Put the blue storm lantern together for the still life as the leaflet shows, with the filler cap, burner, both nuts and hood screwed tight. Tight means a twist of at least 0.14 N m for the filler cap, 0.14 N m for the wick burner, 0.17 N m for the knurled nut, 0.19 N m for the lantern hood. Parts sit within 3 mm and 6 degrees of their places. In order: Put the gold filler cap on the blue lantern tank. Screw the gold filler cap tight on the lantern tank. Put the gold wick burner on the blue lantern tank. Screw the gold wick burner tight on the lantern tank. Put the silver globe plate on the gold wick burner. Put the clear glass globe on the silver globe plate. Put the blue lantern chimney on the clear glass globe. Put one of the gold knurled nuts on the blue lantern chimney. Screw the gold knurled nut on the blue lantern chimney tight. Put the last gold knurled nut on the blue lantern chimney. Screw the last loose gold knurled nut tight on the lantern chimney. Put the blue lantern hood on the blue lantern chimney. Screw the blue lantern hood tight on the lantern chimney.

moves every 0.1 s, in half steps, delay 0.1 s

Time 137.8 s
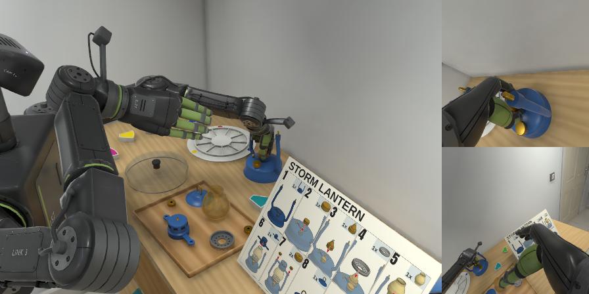C531 R473599455529560575594498465096t515488623i521606624m504606625r487607622l472604602e454599359 L526695564500600500467500406022t515473624i523438625m506434624r490457556l478458551e443639559

L498492499
hold
Lt500486496
hold
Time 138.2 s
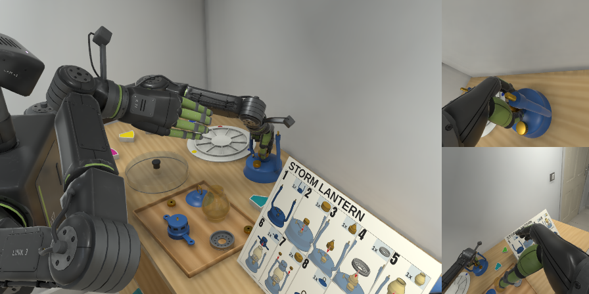C531 R473599455529560575594498465096t515488623i521606624m504606625r487607622l472604602e454599359 L526694564500600500467500406022t515473624i523438625m506433625r490457556l478458551e443638560

hold
hold
L497496498500486500500
L498498499500470500500
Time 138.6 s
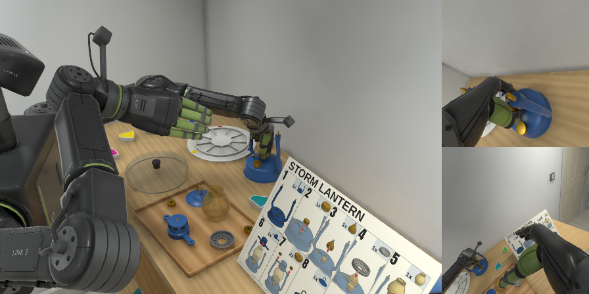C531 R473599455529560575594498465096t515488623i521606624m504606625r487607622l472604602e454599359 L526694565500600500471500404022t515473624i523438625m506433625r490457556l478458551e444638559

L500500497500464500500
L500500497502464501500
L498498499502464501500
L497498498500466500500
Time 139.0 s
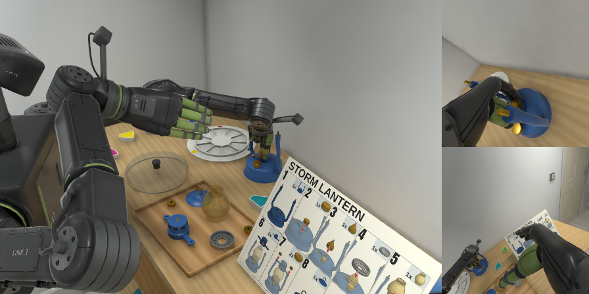C531 R473599455529560575594498465096t515488623i521606624m504606625r487607622l472604602e454599359 L527694565500600500495500400022t515473624i523438625m506433625r490457556l478458551e449639553

L497498498501472498500
L498498499501478498500
L498498499500488500500
hold
